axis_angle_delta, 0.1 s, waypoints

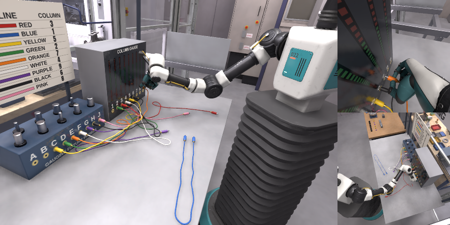R 533 -515 99, 52 -21 -82, -67 -70 -25, 1, tips 19 34 106, 19 57 108, 7 45 62, -10 43 56, -22 42 51. Base. Camera 797 470 515, -36 -80 -48, -93 37 8

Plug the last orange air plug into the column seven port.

position: -0.7 0.1 -2.3; rotation: 0.17 0.12 0.98 0.7; gripper: 0.1; thumb: 0.0 0.4 -0.2; index: 0.0 -0.6 -0.3; middle: 0.0 0.0 0.0; ring: 0.0 -0.2 0.2; little: 0.0 0.0 0.0
